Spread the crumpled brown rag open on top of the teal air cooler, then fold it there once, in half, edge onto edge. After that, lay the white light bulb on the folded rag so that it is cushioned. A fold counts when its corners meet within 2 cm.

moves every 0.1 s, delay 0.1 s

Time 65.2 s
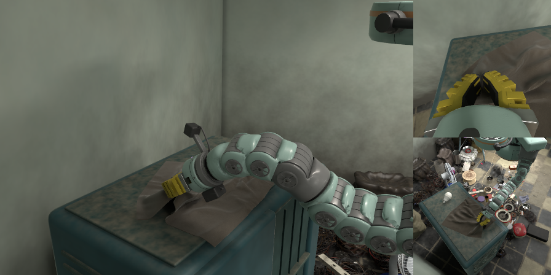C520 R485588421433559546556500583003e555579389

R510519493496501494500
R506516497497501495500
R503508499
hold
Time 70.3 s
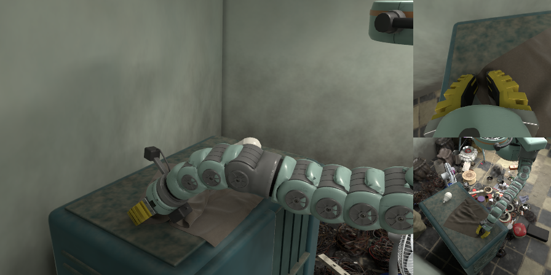C520 R466599418437567539552500585017e538566382

R500502500500500500491
hold
R501502500500500499493
R501502500500500499495
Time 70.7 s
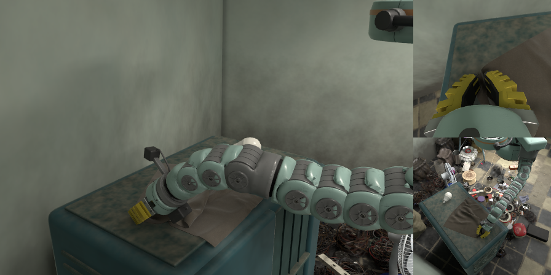C520 R466599418436567539552500585010e538566382

R501502500500500500495
hold
hold
hold
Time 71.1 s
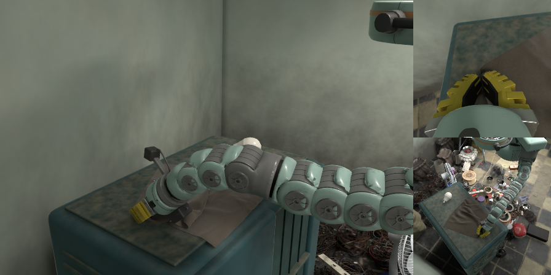C520 R466599418436566539552500585002e538566382

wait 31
R501497501500501501500
R501487502502501503500
R501476503504502505500
R501470505504502507500
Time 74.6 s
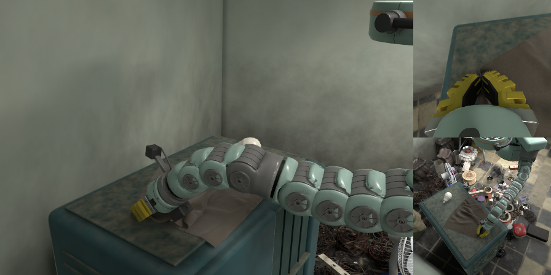C520 R467596419436565541553500585002e539567382

R502469507504503507500
R504466510505503507500
R505464510504503506500
R506466511504504506500
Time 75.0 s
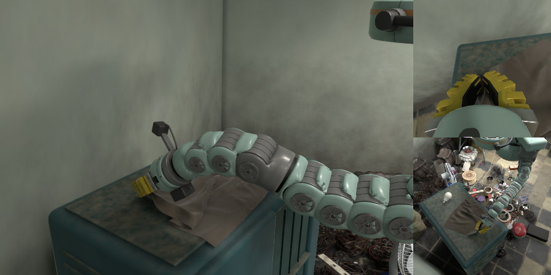C520 R468583421431555547556499583002e541567382

R508473508503505504500
R510482502501507501500
R512491499499510499500
R513498496497511498500
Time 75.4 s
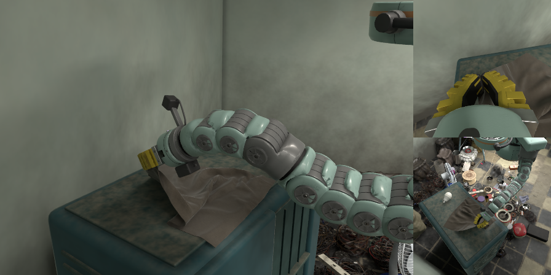C520 R472570424433550555564500577002e542563382

R514501494496512497500
R515502493496512496500
R514502493496512496500
R515503494496513495500
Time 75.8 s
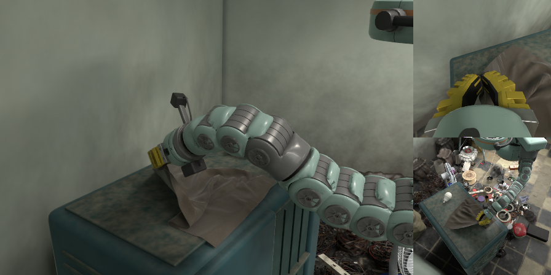C520 R478570422444554562575501567002e541562378

R514503494495513496500
R513503493495512497500
R512504494495512497500
R511507494495513497500
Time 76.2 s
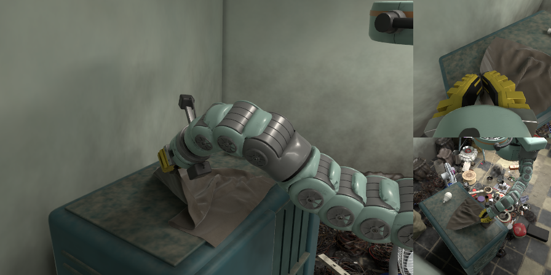C520 R484571419458562567585501552002e540560372

R509507494495512498500
R509508493495512498500
R509507493495512498500
R509507493494512498500
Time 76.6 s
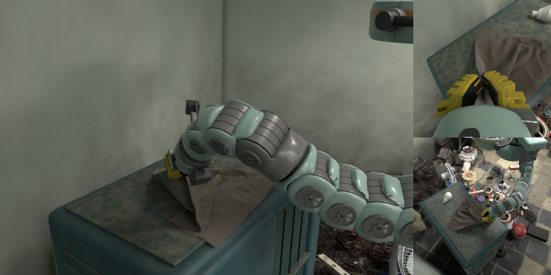C520 R489575416474569568594502534002e537556367

R509508494494512498500
R509508494495512498500
R508507493495512498500
R508507494494512498500
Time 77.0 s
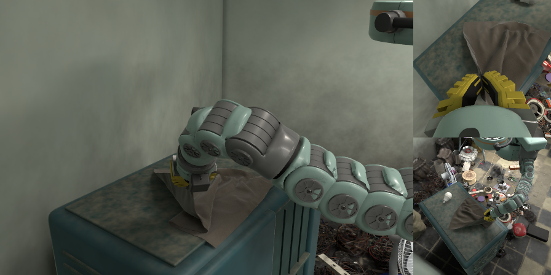C520 R492578414487574566598501518002e535553365

R508507495495512499500e495483496
R508508494495511500500e498484497
R507510493495511500500
R506509495495511500500
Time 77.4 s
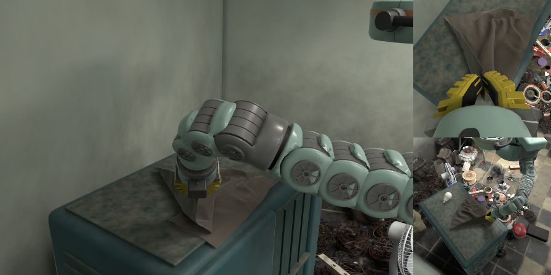C520 R495582411499579561600500501002e533546363

R506510495495511500500
R506509495496511501500
R506510495496511501500
R506510494495510500500
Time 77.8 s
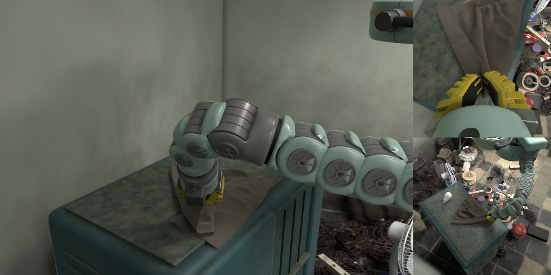C520 R498586408509583555598501482002e531544365

R506510495495510500500
R505510496495510501500
R504511497495510501500
R502511497496509502500
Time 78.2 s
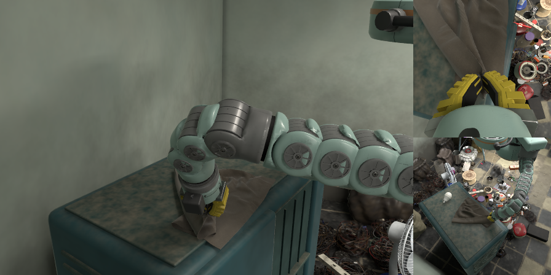C520 R500590407516586548595500469002e531543368

R501511498496508502500
R502511498495507501500
R502507500497505501500
hold
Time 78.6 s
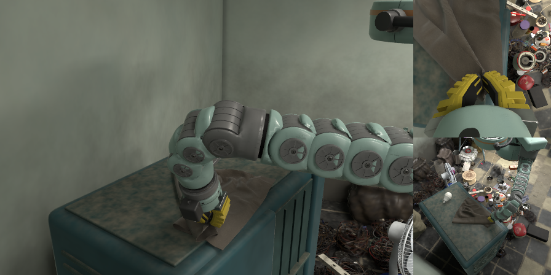C520 R501595406520590540590500457002e530544374

R500501498
hold
R500500500
R500500500499500500500
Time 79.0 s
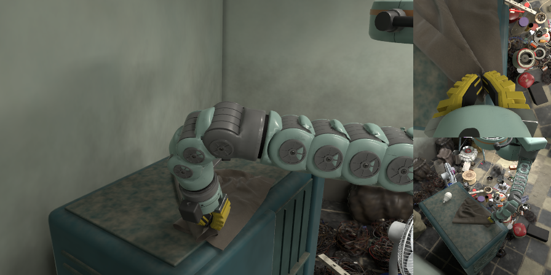C520 R501595406520590540590500456002e530544374

R499497501501498500500e501499499
R497490502503495499500e499500494
R496485501505492498500
R495481504507491498500
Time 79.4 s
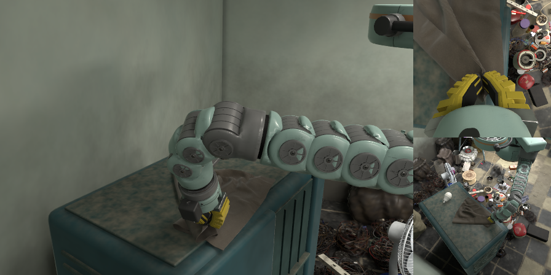C520 R501594406519589542591500459002e530544373

R495482504507489498500
R495480504507489498500e501486484
R495480504507489498500e501485483
R495478502507489498500e503492484
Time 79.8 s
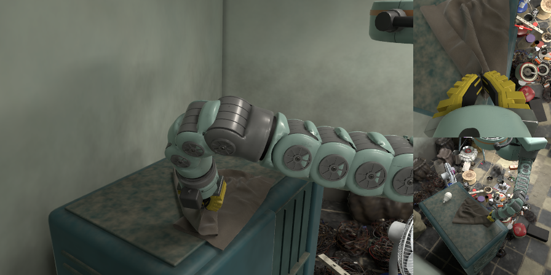C520 R499584408514583554597500475002e530540366

R496480504508488498500e504495485
R495480503508488499500
R495481503507489500500
R495481504507488501500e506508490
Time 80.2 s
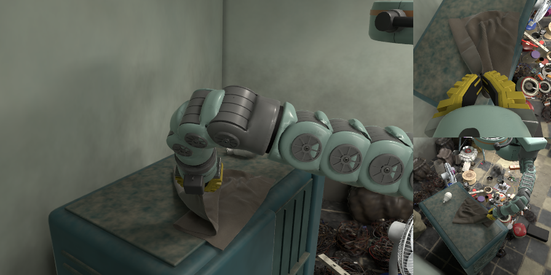C520 R496575409505577564600500493002e532539360

R495481503507488501500
R496482503507488501500
R496481503507488501500
R496481503507488501500
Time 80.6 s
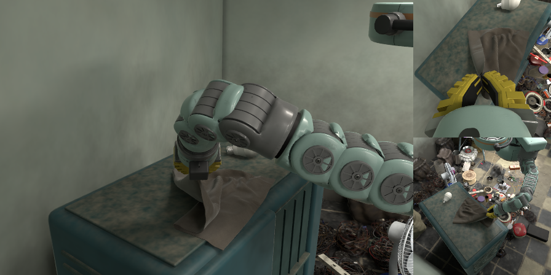C520 R495568410493571570600502508002e535541358

R495481503507488501500
R495481504507489501500
R495481503506489501500e507505502
R495481503506488501500
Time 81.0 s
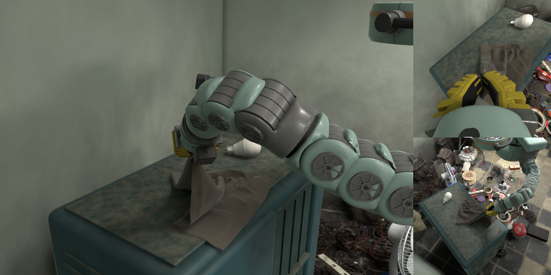C520 R492559412477563574596502528002e538542357

R496483503506489501500
R497484503506491501500
R497490501504494501500
hold
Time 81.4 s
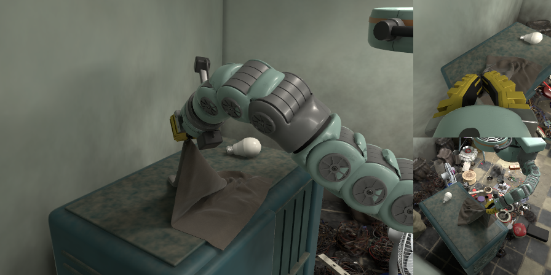C520 R491552413466557575591500541002e540543357

R499500500500499500500
hold
hold
hold
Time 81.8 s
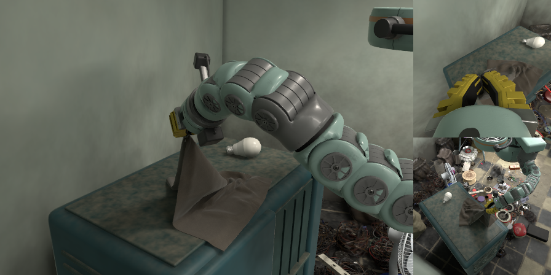C520 R491551413464556575590500544002e541542357

hold
hold
hold
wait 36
R494503504501497501500
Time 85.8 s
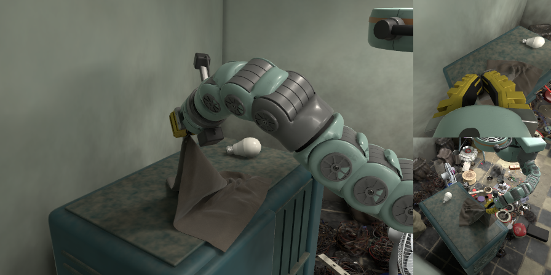C520 R491551414464556575590500543002e541543357

R487506509503493501500
R482509513503490502500
R480510514503489502500e499505514
R479512513504488503500e499511516
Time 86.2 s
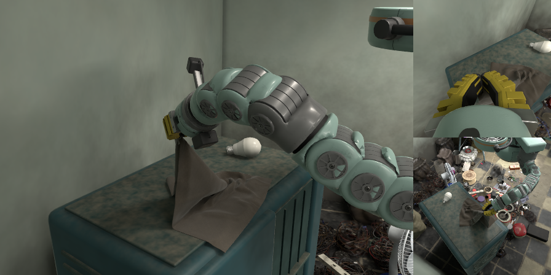C520 R485555418456553572585500553002e541544362

R478512514504488503500e499508517
R479515514503488503500
R480516513502489503500
R482519513503489503500
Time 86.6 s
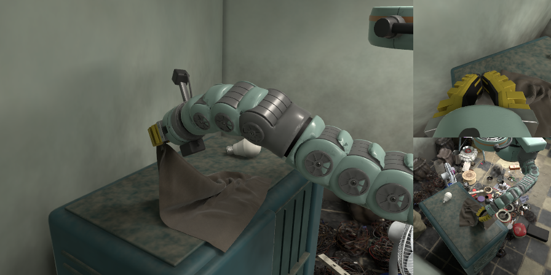C520 R477560423444549567577499564002e540546367

R483520512503490503500
R487518510502492503500
R492514506500494501500
R502506498498500499500
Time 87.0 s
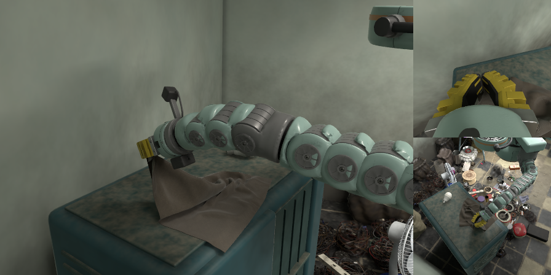C520 R469569429434544560567499574002e539547375

R511497490497506498500
R516494486496509496500
R518495487495511495500
R516496488495511497500
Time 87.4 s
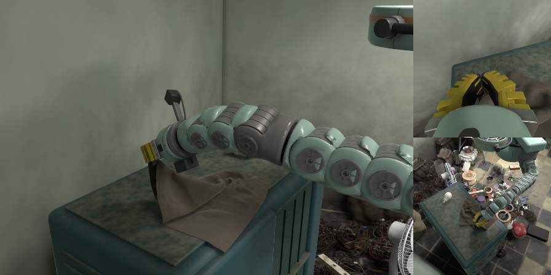C520 R474569425439549563572500570002e540548371

R515500489495511497500
R514502491495512496500
R512503492495512497500e495499491
R511504492495512497500e494498492
